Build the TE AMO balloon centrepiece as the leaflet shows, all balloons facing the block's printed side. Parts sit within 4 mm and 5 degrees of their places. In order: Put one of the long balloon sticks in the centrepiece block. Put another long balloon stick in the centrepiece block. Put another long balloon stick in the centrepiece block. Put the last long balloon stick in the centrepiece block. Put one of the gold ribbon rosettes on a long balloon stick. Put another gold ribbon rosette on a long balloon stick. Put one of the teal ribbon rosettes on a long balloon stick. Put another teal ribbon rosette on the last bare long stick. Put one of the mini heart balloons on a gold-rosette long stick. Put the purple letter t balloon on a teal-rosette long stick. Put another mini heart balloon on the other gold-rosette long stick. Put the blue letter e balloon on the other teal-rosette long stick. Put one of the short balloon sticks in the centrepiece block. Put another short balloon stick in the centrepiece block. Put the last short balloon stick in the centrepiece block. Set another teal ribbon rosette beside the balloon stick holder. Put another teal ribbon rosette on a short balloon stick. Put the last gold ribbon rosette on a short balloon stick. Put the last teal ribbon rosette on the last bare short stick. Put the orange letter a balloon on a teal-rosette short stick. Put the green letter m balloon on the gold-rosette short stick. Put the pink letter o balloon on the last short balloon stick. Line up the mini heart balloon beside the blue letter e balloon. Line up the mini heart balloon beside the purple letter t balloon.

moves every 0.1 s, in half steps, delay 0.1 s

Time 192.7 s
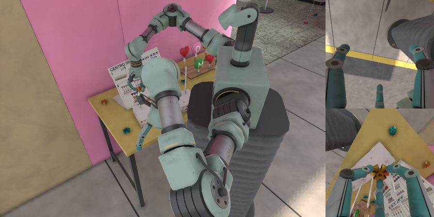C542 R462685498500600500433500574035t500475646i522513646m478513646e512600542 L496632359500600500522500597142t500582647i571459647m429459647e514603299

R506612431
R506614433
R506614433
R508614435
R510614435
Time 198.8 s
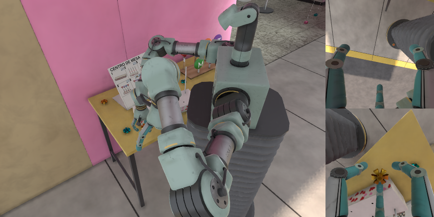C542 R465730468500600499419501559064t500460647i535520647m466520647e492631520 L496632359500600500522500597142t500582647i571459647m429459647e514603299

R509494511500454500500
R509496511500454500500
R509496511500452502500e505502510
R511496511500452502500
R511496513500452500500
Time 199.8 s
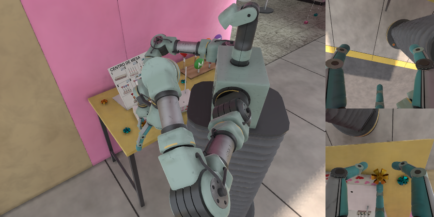C542 R468729473500600500400500497064t500460647i535520647m466520647e495632526 L496632359500600500522500597142t500582647i571459647m429459647e514603299

R509496513500454500500
R509496515500454500500
R509500515500454500500
R509500517500452500500
R509502515500452500500
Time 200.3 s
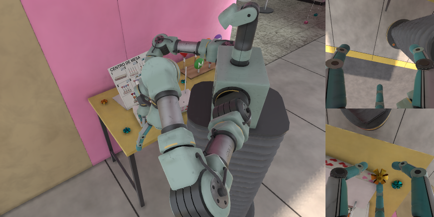C542 R469729475500600500407500464064t500460647i535520647m465520647e497633529 L496632359500600500522500597142t500582647i571459647m429459647e514603299

R509502515500454502500
R509502515500454502500m501500500
R509502515500454500500
R509500517500454500500
R509500517500454500500
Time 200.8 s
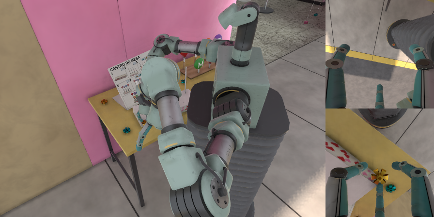C542 R471730479500600500424500436064t500460647i535520647m465520647e499635532 L496632359500600500522500597142t500582647i571459647m429459647e514603299

R509500515500460500500m500499500
R507500514500468500500
R507500510
hold
hold
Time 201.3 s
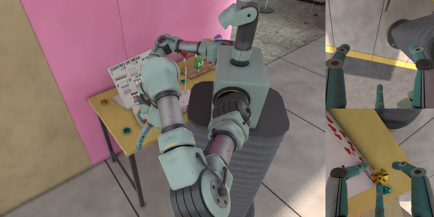C542 R472730481500600500441500420064t500460647i535520647m465519647e501636535 L496632359500600500522500597142t500582647i571459647m429459647e514603299

hold
hold
Rm500501500
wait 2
R490490499500508500500
R478484495500518500500
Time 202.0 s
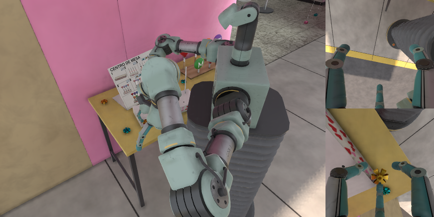C542 R472730481500600500441500419064t500460647i535520647m466520647e501636535 L496632359500600500522500597142t500582647i571459647m429459647e514603299

R465480490500530502500
R459482487500538502500
R455490487500544500500
R455496491500546500500
R462502496500548500500
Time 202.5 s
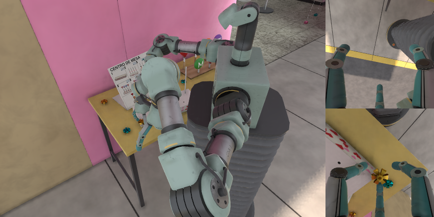C542 R464728479500600500424500435064t500460647i535520647m466520647e498634531 L496632359500600500522500597142t500582647i571459647m429459647e514603299

R466504500500548500500
R470506506500548502500
R473508510500546502500
R477508514500540502500
R483506513500532500500
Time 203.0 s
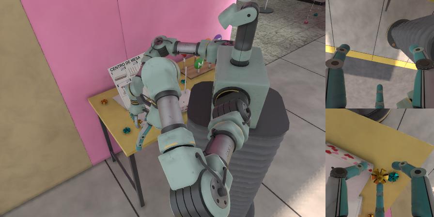C542 R457729479500600500407500464064t500460647i535520647m466520647e496635527 L496632359500600500522500597142t500582647i571459647m429459647e514603299

R491502509500522500500
Rm500499499
hold
R502498502
Rm499500500
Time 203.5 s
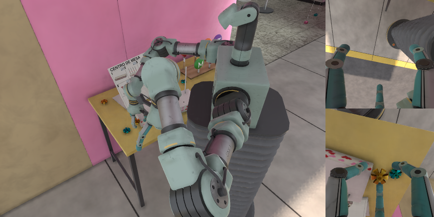C542 R455730481500600500403500476064t500460647i535520647m466519646e496636526 L496632359500600500522500597142t500582647i571459647m429459647e514603299

hold
Rm499501501
hold
hold
hold
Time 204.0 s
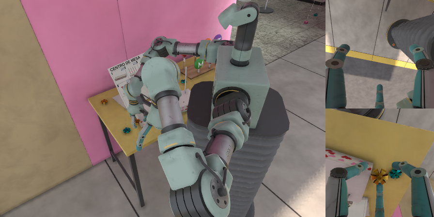C542 R455730481500600500403500476065t500460647i535520647m464520647e496636526 L496632359500600500522500597142t500582647i571459647m429459647e514603299

Rm501500500
R500492504498496500500
R492484507498488500500
R485474511500476500500
R475468516500466500500
R471468522500460502500
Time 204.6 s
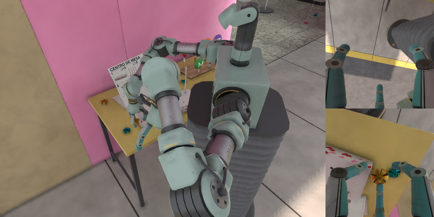C542 R453728482500600500405500468064t500460647i535520647m465520647e496635526 L496632359500600500522500597142t500582647i571459647m429459647e514603299

R470474524500456500500
R472482528500454500500m501499500
R474488526500454500500
R476496528500454500500
R478500528500454502500
